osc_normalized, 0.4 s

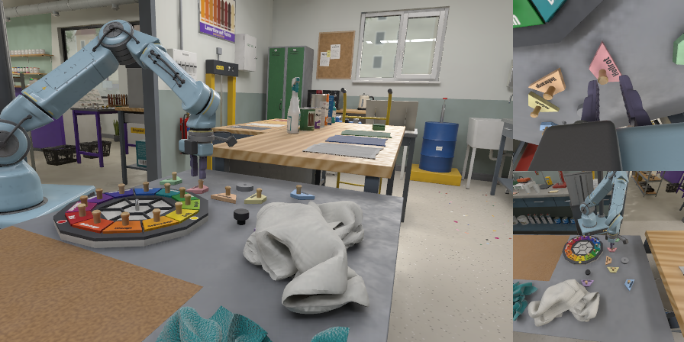R 569 35 52, 0 0 -100, -73 68 0, 27. Base. Camera 734 -825 268, -2 97 -23, 100 3 3

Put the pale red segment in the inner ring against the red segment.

[0.021, -0.001, -0.038, 0.000, 0.000, -0.014, 0.25, 0.000, 0.000, 0.000]
